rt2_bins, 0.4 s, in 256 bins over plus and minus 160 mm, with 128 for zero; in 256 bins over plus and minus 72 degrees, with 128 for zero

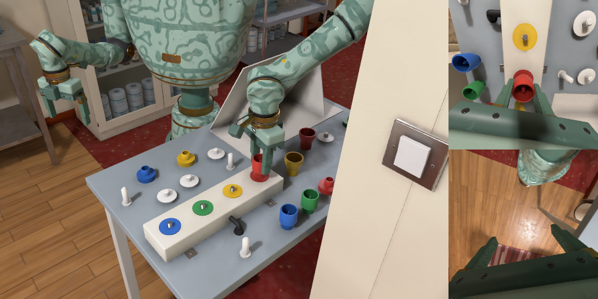R 331 -250 84, 0 0 -100, 0 100 0, 110. L 351 333 85, 0 0 -100, -66 -75 0, 38. Base. Camera 1072 511 675, -75 -28 -60, -35 94 -1

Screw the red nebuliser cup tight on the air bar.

0 128 128 128 128 128 128 0 128 128 128 128 128 103 141 128 128 128
